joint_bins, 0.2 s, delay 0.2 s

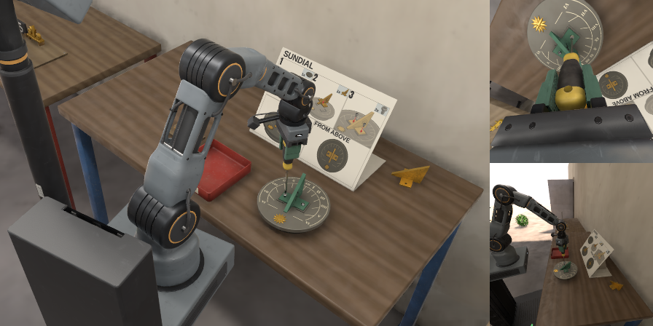R joints 14 21 108 0 51 -148, 478 -101 1065, 0 0 -100, 72 70 0, 31. Torso joints 595. Base. Camera -531 -476 1982, 66 33 -67, 47 -88 3

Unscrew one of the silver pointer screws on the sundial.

127 129 127 128 128 216 2 128 128 128 128
